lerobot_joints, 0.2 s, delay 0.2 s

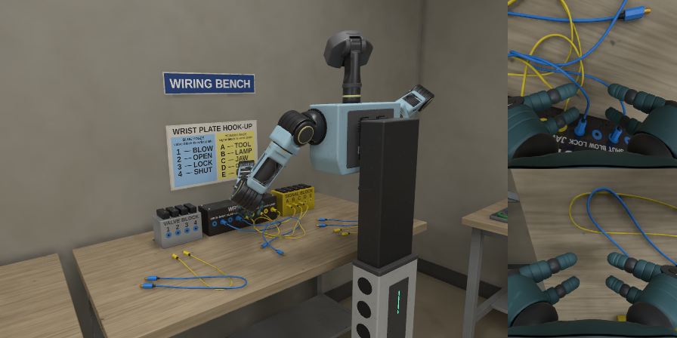R joints -5 112 -43 132 78 -44 -52, 241 -390 113, -8 0 -100, 0 100 1, 34, tips 19 -25 110, 19 25 109, -19 26 110, -19 -25 109. L joints 22 29 -35 100 40 -103 -36, 424 185 81, -6 -2 -100, -29 96 0, 35, tips 19 25 110, 19 -25 110, -19 -25 109, -19 25 110. Torso joints 860. Base. Camera -766 962 574, 82 -55 -19, -56 -83 -3
{"right_j1.pos": -4.9, "right_j2.pos": 112.0, "right_j3.pos": -42.8, "right_j4.pos": 132.1, "right_j5.pos": 78.1, "right_j6.pos": -43.7, "right_j7.pos": -51.8, "right_grip.pos": 31, "right_thumb_x.pos": 18.6, "right_thumb_y.pos": -25.3, "right_thumb_z.pos": 109.7, "right_index_x.pos": 18.6, "right_index_y.pos": 25.2, "right_index_z.pos": 109.4, "right_middle_x.pos": -18.6, "right_middle_y.pos": 25.6, "right_middle_z.pos": 109.9, "right_ring_x.pos": -18.6, "right_ring_y.pos": -25.1, "right_ring_z.pos": 109.3, "left_j1.pos": 21.5, "left_j2.pos": 29.1, "left_j3.pos": -34.7, "left_j4.pos": 100.4, "left_j5.pos": 39.6, "left_j6.pos": -103.0, "left_j7.pos": -36.3, "left_grip.pos": 31, "left_thumb_x.pos": 18.6, "left_thumb_y.pos": 25.4, "left_thumb_z.pos": 109.7, "left_index_x.pos": 18.6, "left_index_y.pos": -25.4, "left_index_z.pos": 109.6, "left_middle_x.pos": -18.6, "left_middle_y.pos": -25.1, "left_middle_z.pos": 109.4, "left_ring_x.pos": -18.6, "left_ring_y.pos": 25.3, "left_ring_z.pos": 109.6, "t1.pos": 859.6, "forward.pos": 0.0, "left.pos": 0.0, "turn_left.pos": 0.0}

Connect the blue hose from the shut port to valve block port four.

{"right_j1.pos": -4.9, "right_j2.pos": 112.0, "right_j3.pos": -42.7, "right_j4.pos": 132.1, "right_j5.pos": 78.0, "right_j6.pos": -43.8, "right_j7.pos": -51.7, "right_grip.pos": 31, "right_thumb_x.pos": 18.6, "right_thumb_y.pos": -25.9, "right_thumb_z.pos": 110.0, "right_index_x.pos": 18.6, "right_index_y.pos": 25.6, "right_index_z.pos": 109.8, "right_middle_x.pos": -18.6, "right_middle_y.pos": 25.6, "right_middle_z.pos": 110.0, "right_ring_x.pos": -18.6, "right_ring_y.pos": -25.7, "right_ring_z.pos": 109.3, "left_j1.pos": 5.5, "left_j2.pos": 23.6, "left_j3.pos": -23.4, "left_j4.pos": 112.6, "left_j5.pos": 29.6, "left_j6.pos": -105.7, "left_j7.pos": 7.8, "left_grip.pos": 31, "left_thumb_x.pos": 18.6, "left_thumb_y.pos": 26.4, "left_thumb_z.pos": 109.8, "left_index_x.pos": 18.6, "left_index_y.pos": -25.8, "left_index_z.pos": 109.5, "left_middle_x.pos": -18.6, "left_middle_y.pos": -25.3, "left_middle_z.pos": 110.5, "left_ring_x.pos": -18.6, "left_ring_y.pos": 26.1, "left_ring_z.pos": 109.6, "t1.pos": 859.7, "forward.pos": -0.1, "left.pos": 0.1, "turn_left.pos": 0.0}
